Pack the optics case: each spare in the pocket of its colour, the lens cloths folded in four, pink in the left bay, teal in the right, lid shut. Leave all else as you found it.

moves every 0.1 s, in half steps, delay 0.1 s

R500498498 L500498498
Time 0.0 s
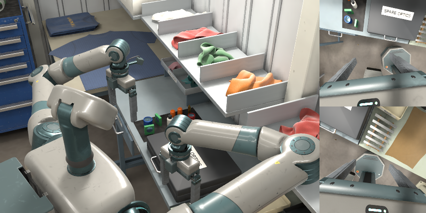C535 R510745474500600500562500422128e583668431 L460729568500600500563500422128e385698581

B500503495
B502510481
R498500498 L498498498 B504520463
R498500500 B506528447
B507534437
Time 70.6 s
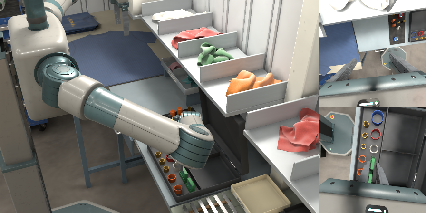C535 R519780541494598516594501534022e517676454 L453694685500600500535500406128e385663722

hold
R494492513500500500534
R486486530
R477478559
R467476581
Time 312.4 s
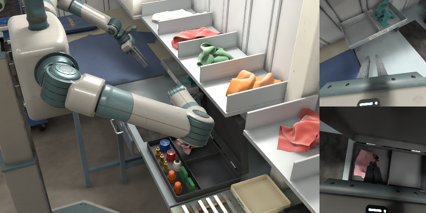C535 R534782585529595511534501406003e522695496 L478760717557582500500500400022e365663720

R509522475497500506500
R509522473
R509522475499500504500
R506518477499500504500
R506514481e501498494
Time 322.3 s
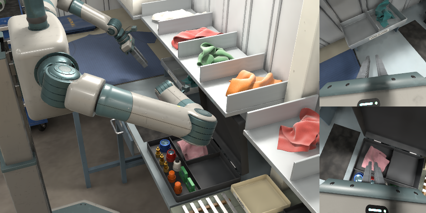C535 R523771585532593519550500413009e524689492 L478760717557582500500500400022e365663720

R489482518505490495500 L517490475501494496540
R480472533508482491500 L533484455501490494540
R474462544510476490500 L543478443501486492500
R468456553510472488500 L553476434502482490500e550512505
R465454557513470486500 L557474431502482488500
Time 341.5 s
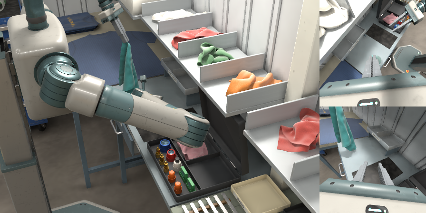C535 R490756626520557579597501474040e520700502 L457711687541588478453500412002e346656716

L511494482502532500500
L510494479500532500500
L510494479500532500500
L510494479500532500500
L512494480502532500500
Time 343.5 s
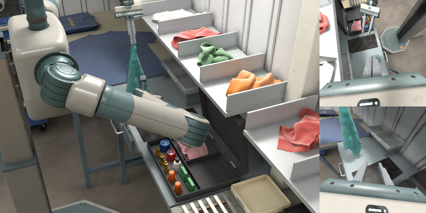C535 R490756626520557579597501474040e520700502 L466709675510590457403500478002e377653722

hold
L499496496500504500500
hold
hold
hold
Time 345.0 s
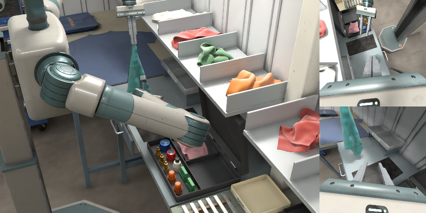C535 R490756626520557579597501474040e520700502 L466708674508590457402500482002e378653722

hold
hold
hold
hold
hold
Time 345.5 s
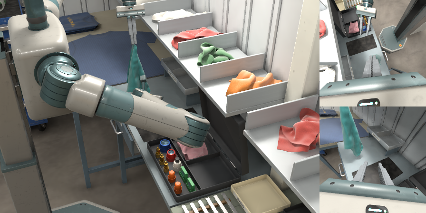C535 R490756626520557579597501474040e520700502 L466708674508590457402500482002e378653722

hold
hold
hold
hold
hold
hold
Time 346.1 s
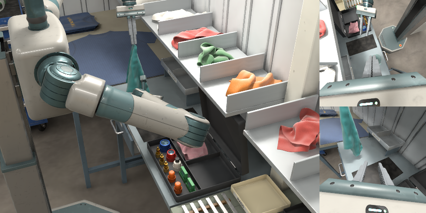C535 R490756626520557579597501474040e520700502 L466708674508590457402500482002e378653722

hold
hold
hold
hold
hold
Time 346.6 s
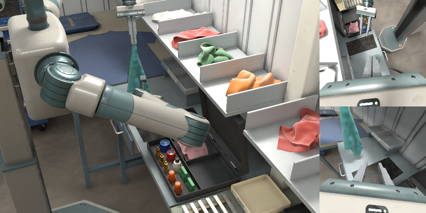C535 R490756626520557579597501474040e520700502 L466708674508590457402500482002e378653722

hold
R491498504504494499512
R482498511508486499500
R465496522513476498500
R453496532516468499500e498506500
R446494539520464500500e495510503
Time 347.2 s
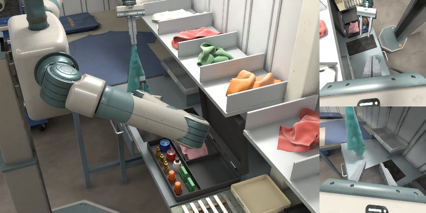C535 R486755629513553584599501484052e520701501 L466708674508590457402500482002e378653722

R442494540522460500500e495510505
R440494540522460500500
R440494538521460498500
R448494531518464499500
R459494523516472499500
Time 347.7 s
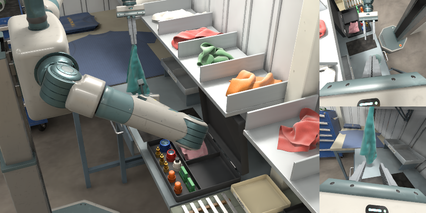C535 R475755637491541591600501510052e519704503 L466708674508590457402500482002e378653722

R473496513510482500500
hold
hold
hold
hold
R496498499500506500480 L501498494
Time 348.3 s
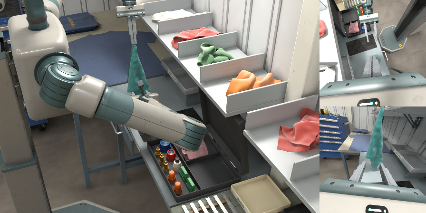C535 R472754639483537591598501518052e518705504 L466708674508590457402500482002e378653722

R492500497500514500500 L504498491
R489500496498526502500 L504498487
R485502495496536501500 L507498483
R483502495496544501500e454572518 L508496481
R481504492496548501500 L508496479
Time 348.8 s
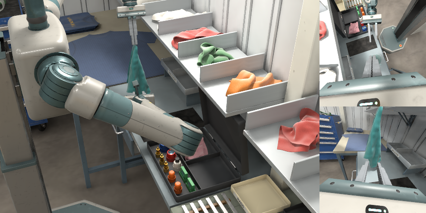C535 R470755639498539592600501502032e513713504 L468709672508590457402500483002e380653722

R481502491496548501500 L508496479
R481504491496548501500 L508498477
R482502489496548501500e426584548 L510498477
R482504489496548501500e421580555 L510498477
R480502488496548501500 L510498477
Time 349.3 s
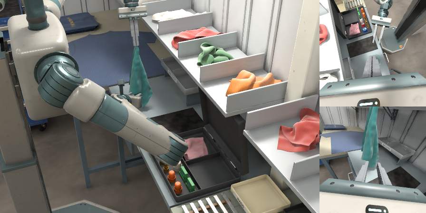C535 R467756637526542587596502471032e500729511 L470709668508590457402500482002e383652722

R480502488496550501500 L508496479
R480500488496550501500 L508498477
R480502486496550501500e402562568 L508498477
R479502484494548501500e402552569 L510498477
R479502484496546501500e406544568 L510498477
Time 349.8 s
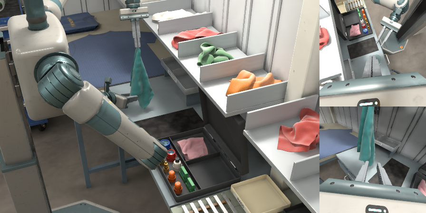C535 R463757635551545573581502442032e483742523 L471708665508590457402500483002e386652722

R482502487496538501500 L513498474
R487500492498526500500 L514498468e525492498
R493500495498516500500 L515496462
R499500496 L516496458
L516498458
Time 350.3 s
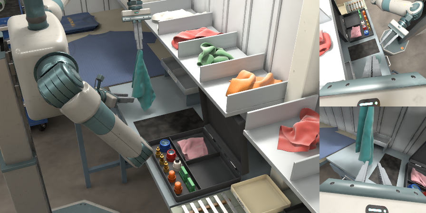C535 R461757634563547562570501429032e472747530 L474708659508590457402500482002e391651721

R500500498500500500500 L516498458
R500498500 L516498458
L516498458
L516498456
R500500498 L516496456
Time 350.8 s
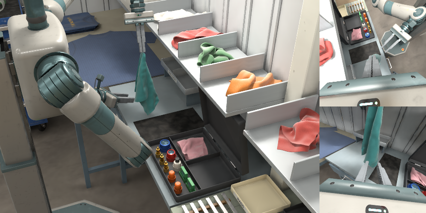C535 R461757634563547562570500428032e472747531 L478708652508590457402500482002e398651720

L516496456
R502500498 L516498458
L516498458
L516498458e538492491
R500498500 L516498458
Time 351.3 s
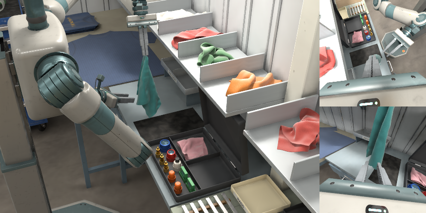C535 R462758634563547562570501428032e472747530 L481708644508590457402500483002e405650719

L516498458
L513498464
R498500498 L509498471
L506498481
R498500498
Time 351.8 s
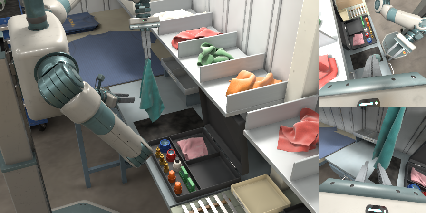C535 R462758635563547562570501429032e472747531 L484708638508590457402500483002e410649718

hold
hold
hold
hold
hold
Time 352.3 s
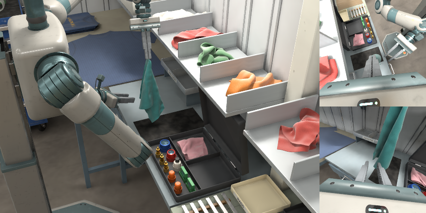C535 R462758635563547562570501429032e472747530 L484708638508590457402500482002e411649718

hold
hold
hold
hold
hold
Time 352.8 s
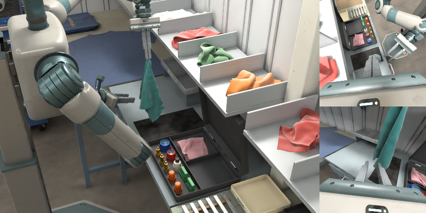C535 R462758635563547562570501429032e472747530 L484708638508590457402500482002e411649717

hold
hold
hold
hold
hold
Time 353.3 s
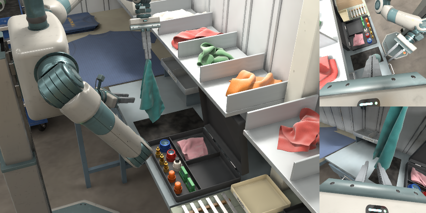C535 R462758635563547562570501429032e472747530 L484708638508590457402500482002e411649717

hold
hold
hold
hold
hold
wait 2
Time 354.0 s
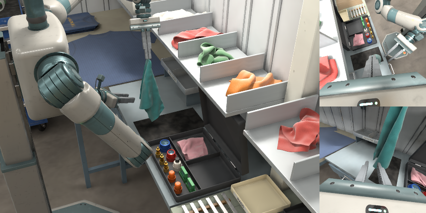C535 R462758635563547562570501429032e472747530 L484708638508590457402500482002e411649718

hold
hold
hold
hold
hold
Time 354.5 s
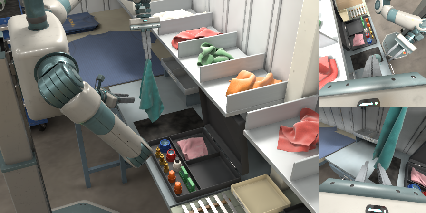C535 R462758635563547562570501429032e472747530 L484708638508590457402500482002e411649718

hold
R502498502500504500494
R504500509500510500500
R507502518500516500500
R509502526500522500500
R513502531500524500500
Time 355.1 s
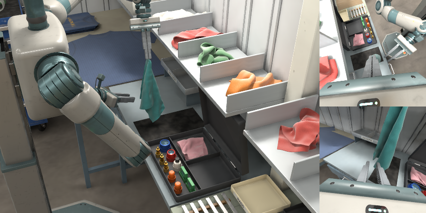C535 R462758636566547559566500425026e469747534 L484708638508590457402500482002e411649718

R515502531500526500500
R515506529500524500500e453504544
R516506525500520500500
R519508520
R519510516
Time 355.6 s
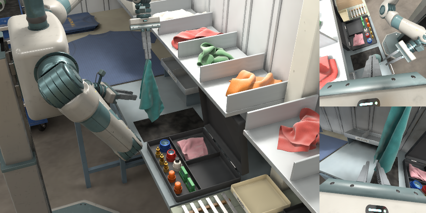C535 R466759643574547547554500416026e461748543 L484708638508590457402500482002e411649717

R520510512502502500500
R518510511e492504497
R519510509e492504497
R518510511
R519510509
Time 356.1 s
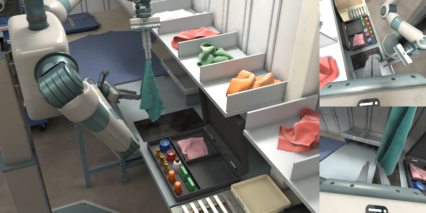C535 R469762645575547546552501415026e460748542 L484708638508590457402500482002e411649717

R519510509
R517510507
R513506506
hold
R504500501
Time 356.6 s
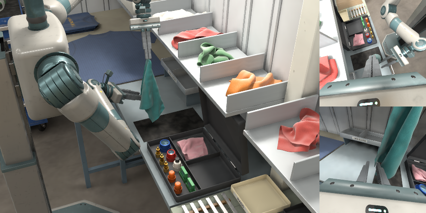C535 R473764647575547546552501415026e460748542 L484708638508590457402500482002e411649717

hold
hold
hold
R502498498
R506498501
R509498504
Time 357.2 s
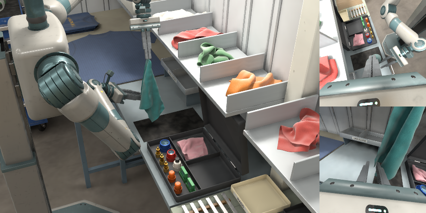C535 R473764648575547547552501415026e461748542 L484708638508590457402500482002e411649717

R509498506
hold
hold
hold
hold
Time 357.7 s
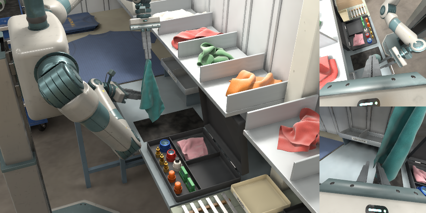C535 R475764649575547546552501415026e461747543 L484708638508590457402500482002e411649717

R498498498500500500492
hold
hold
R500498498500500500492
hold
R500498498500500500496
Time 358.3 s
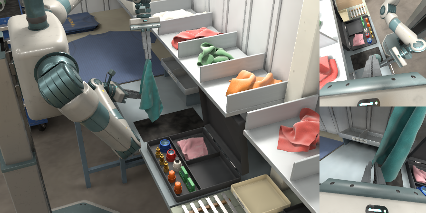C535 R475764649575547546552501415010e461747543 L484708638508590457402500482002e411649717

hold
R498498498500500498497
hold
hold
hold
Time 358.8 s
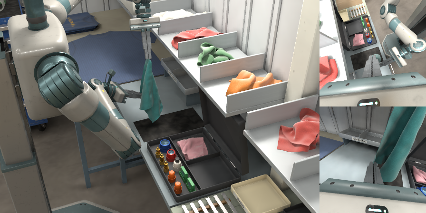C535 R475764649575546546552500415002e461747543 L484708638508590457402500482002e411649717

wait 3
R500494498500498502500 L497494508500494500500
R500490498497494504500 L494492519502486500500
R502484498495488507500 L492490535502474500500
R502478498492484509500 L489488549502466500500
R504476499492482511500 L485486558502460500500
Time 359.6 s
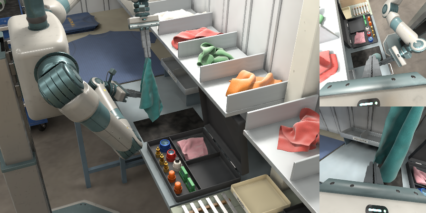C535 R475763649572550549556500417002e464747542 L483708642512590458404500472002e405649719

R506472499492480511500e544482494 L484486564504458501500
R506472499492480513500 L484486566504456503500
R504472499492480513500 L484486566504456503500
R506472499490480510500 L483488568502456502500
R506470501488480508500 L483490568502456500500e430496505
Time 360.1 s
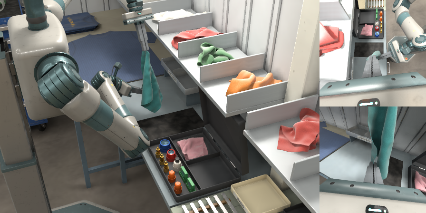C535 R476758649561558554566500425002e471744540 L480705655522591465416500446002e392649721

R509466504485478505500 L485496568500454498500
R511464506481478503500 L486500567501454496500
R517462507480480500500 L488506567499452496500
R517462507478480498500 L488508567499454496500
R519460508476480498500 L490512567497452493500
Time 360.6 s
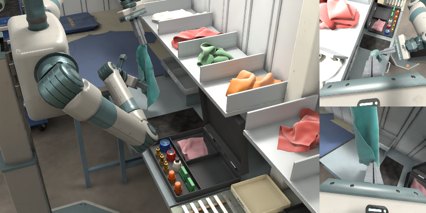C535 R479751651552565555576493435002e479738543 L478706669534590473436501423002e378650722

R519460506474480497500e545446533 L488512567497454493500
R521460506474480497500 L488514567497452493500
R521460506474480495500 L488512567497454493500
R521460506476480496500 L488512567497454493500
R521460506476480496500 L490512567497454493500
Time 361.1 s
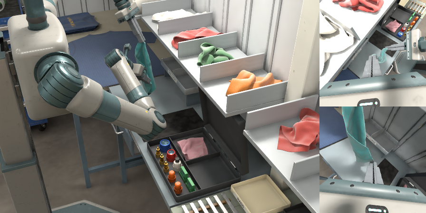C535 R483744652547573550584482448002e487728549 L476709682544588483462501407002e366653721

R521464506475478493500 L490518565498454491500
R521468508476478489500 L493524560498456489500
R521472508477476484500 L497530552500458488500
R521476510477476480500 L500536547500462488500
R521480510478476478500 L501538541500466488500
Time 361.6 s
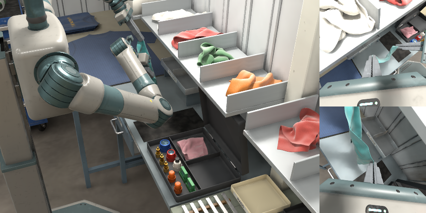C535 R488739654546577544588468465002e493718554 L476714694553585496490501400002e358655719

R520482512480476476500 L503540537502468488500
R522482512480476476500 L503540537503468486500
R520482512480476476500 L501540537503468486500
R521482510480476476500 L501540537501466486500
R521482510480476474500 L504540535501468486500
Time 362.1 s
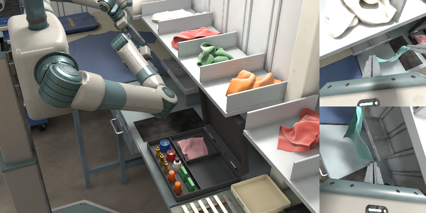C535 R492736657551576541586451485002e497709558 L476722702559580508512501401002e355657719

R521484510480476474500 L504542535501468486500
R521484510480476476500 L504540533503468486500
R519484509483480481500 L501534529502472488500
R513486506487484483500 L500526522502478490500
R509490504492490488500 L499514514501486494500
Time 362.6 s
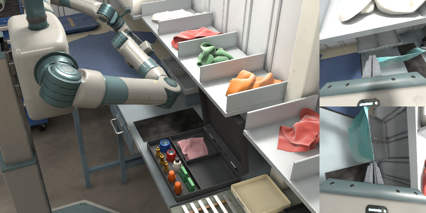C535 R496733659556573540578438503002e500701561 L477730709563575521531500405002e356659719

L499506506
hold
hold
hold
hold
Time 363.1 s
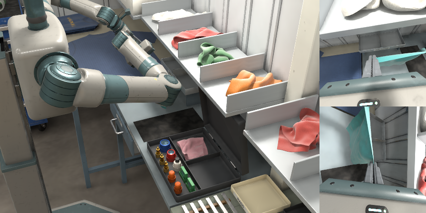C535 R496733660557572540576436506002e500700561 L477731710563574523534500406002e356659719

hold
hold
hold
hold
hold
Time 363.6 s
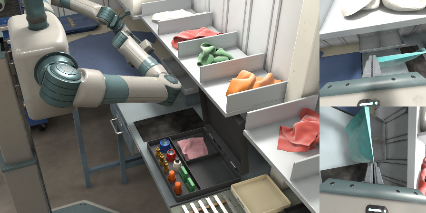C535 R496733660557572540576436506002e500700561 L477731710563574523534500406002e356659719

hold
hold
hold
hold
hold
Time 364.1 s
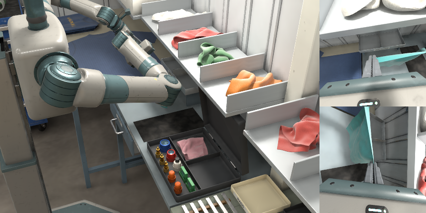C535 R496733660557572540576436506002e500700561 L477731710563574523534500406002e356659719

hold
hold
hold
hold
hold
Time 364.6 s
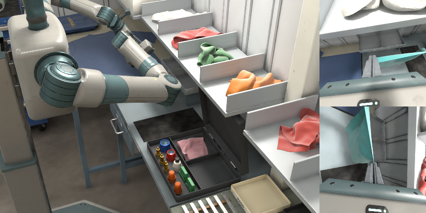C535 R496733660557572540576436506002e500700561 L477731710563574523534500406002e356659719

hold
hold
hold
hold
hold
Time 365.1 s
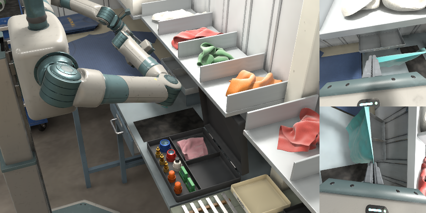C535 R496733660557572540576436506002e500700561 L477731710563574523534500406002e356659719

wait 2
R498498498
R502502498 L502502498
R506506501 L506506501
R514512503e502498498 L514514503500500498500
R519518506e505498497 L519518506501500496500
R523522506 L524522504
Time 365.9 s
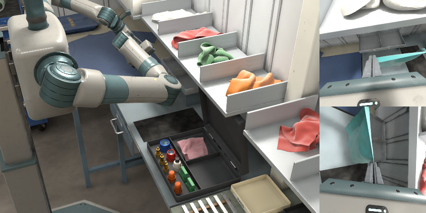C535 R498734660557572540576436506002e501700561 L479732710564574523534500406002e358659719

R521524506 L522526504503500496500
R514528503 L512530502
R502532498 L502532500
R491534494 L491534494500500502500
R481534491 L481534491
